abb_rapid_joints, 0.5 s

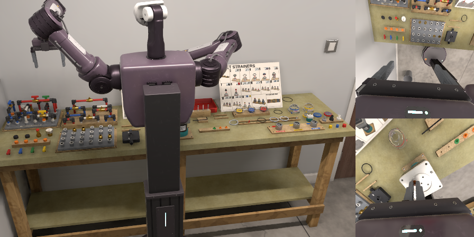R joints 105 37 -119 113 -67 3 13, 423 -148 171, 0 0 -100, -50 -87 0, 6. L joints 17 146 -11 107 -84 55 95, 313 467 496, 0 0 -100, 0 -100 0, 110. Torso joints 858. Base. Camera -1293 133 1064, 86 -14 -49, -16 -99 0
T_ROB_R: MoveAbsJ [104.9,37.0,-118.9,112.8,-67.3,3.2,13.5], vmax, fine, tool0;
T_ROB_R: g_MoveTo 5.6;
T_ROB_L: MoveAbsJ [16.5,146.4,-11.4,106.9,-83.5,54.6,95.5], vmax, fine, tool0;
T_ROB_L: g_MoveTo 110.0;
Set_torso [858.4];
Set_base [0.0,0.0,0.0];

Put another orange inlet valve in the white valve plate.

T_ROB_R: MoveAbsJ [103.8,36.8,-119.4,112.1,-66.5,2.4,12.9], vmax, fine, tool0;
T_ROB_R: g_MoveTo 0.0;
T_ROB_L: MoveAbsJ [16.1,146.4,-11.1,106.6,-83.5,54.7,95.5], vmax, fine, tool0;
Set_base [0.0,0.1,0.0];
